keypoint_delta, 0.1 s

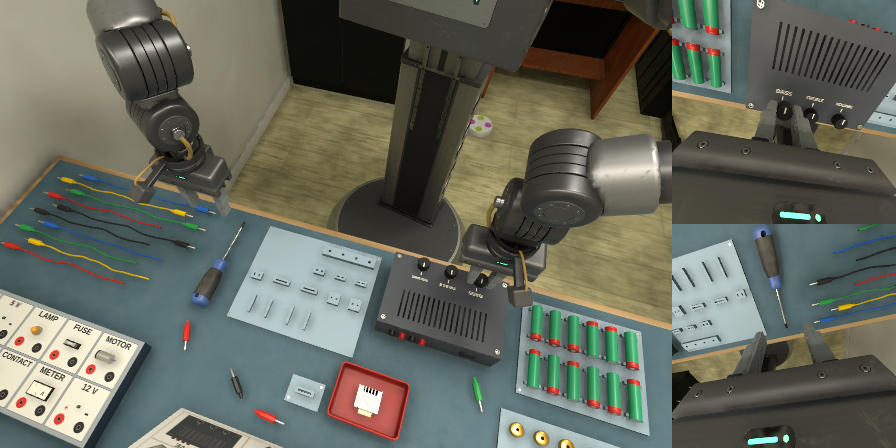R -237 566 393, 0 100 0, -95 0 32, 52. L 240 614 267, 0 100 0, -95 0 31, 21. Base. Camera 719, -1 85 53, 100 2 0

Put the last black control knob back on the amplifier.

R500500500 L505505510521500495482500508 B500500500
